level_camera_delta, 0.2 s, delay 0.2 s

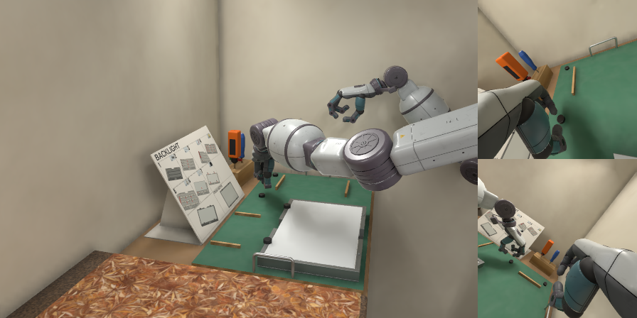R 380 326 1640, -36 93 9, -90 -37 21, 6, tips 24 39 133, 26 77 136, 9 54 93. L 87 536 1487, 2 100 -1, 20 -1 -98, 13, tips 24 -35 133, 26 -82 135, 8 -54 93. Base. Camera 599, 0 28 96, 100 1 0

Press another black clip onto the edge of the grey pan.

R500500500500500500500t500500500i500499500m500500500 L486522529500499502501t500500500i500500500m500500500 B500500500
